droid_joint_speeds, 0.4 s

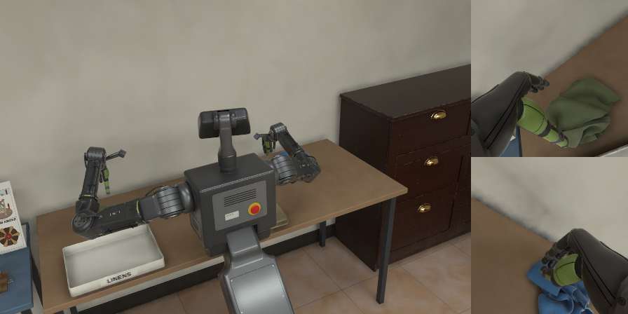R joints 45 47 -21 74 43 -63 11, 629 -460 124, 17 -3 -98, 97 -14 17, 2, tips 15 35 124, 21 53 126, 4 51 125, -12 51 122, -28 54 109. L joints 53 59 -27 100 59 -88 22, 528 377 223, 0 0 -100, -100 0 0, 96, tips 15 12 123, 21 -106 124, 4 -106 125, -13 -107 122, -28 -104 102. Torso joints 381. Base. Camera -1234 488 1166, 82 -34 -45, -41 -91 -6

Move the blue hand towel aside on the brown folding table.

[0.07, 0.05, 0.02, -0.20, 0.11, -0.01, -0.17, 0.24, 0.000, -0.099, 0.000, 0.000, 0.104, 0.003, 0.000, 0.112, 0.000, 0.000, 0.118, 0.000, -0.001, 0.106, -0.006, 0.00, 0.00, 0.00, 0.00, 0.00, 0.00, 0.00, 0.00, 0.000, 0.000, 0.000, 0.000, 0.000, 0.000, 0.000, 0.000, 0.000, 0.000, 0.000, 0.000, 0.000, 0.000, 0.000, 0.000, 0.000, 0.000, 0.000]
